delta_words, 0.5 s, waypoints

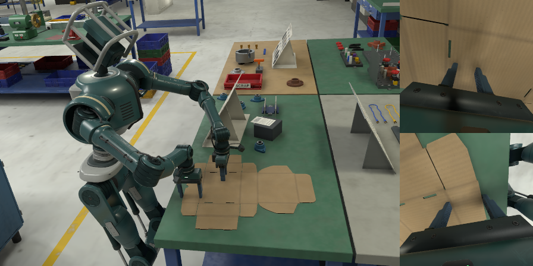R -117 970 1312, 5 100 -1, -98 5 19, 73. L 29 971 1443, 0 100 0, -20 0 -98, 40. Base. Camera 986, -4 46 89, 100 8 0

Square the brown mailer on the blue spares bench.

R right 1 away 1 tipaway 0 close 8 L left 1 down 4 away 1 tipaway 0 open 1 B500500500
